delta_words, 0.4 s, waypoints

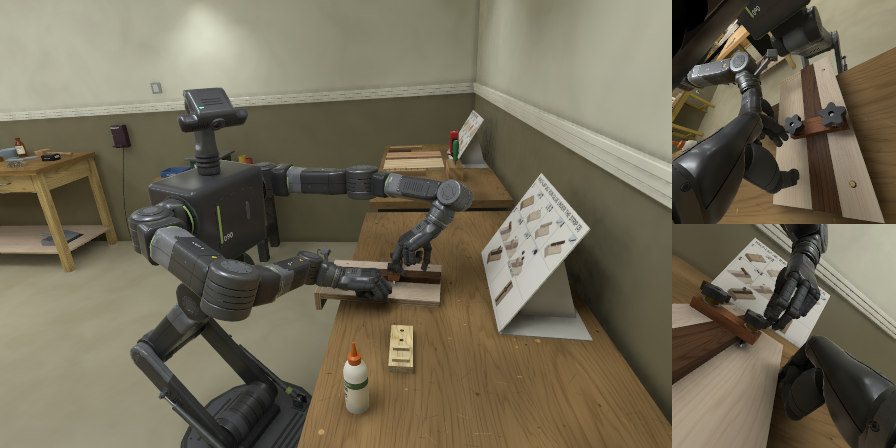R 85 590 932, 53 85 0, 83 -53 -16, 0, tips 21 44 80, 18 47 124, 6 44 75, -10 40 67, -23 39 60. L 169 529 987, 0 100 0, 99 0 14, 45, tips 15 -17 124, 22 -79 124, 6 -76 125, -10 -40 66, -21 -40 59. Base. Camera 1466, -3 37 93, 100 7 0

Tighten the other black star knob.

R away 1 tipaway 0t500500500i499502501m500500500r501500500l500500501 L left 2 down 1 near 1 ccw 35 open 3t500500500i502497501m500500500r500500499l500501501 B500500500
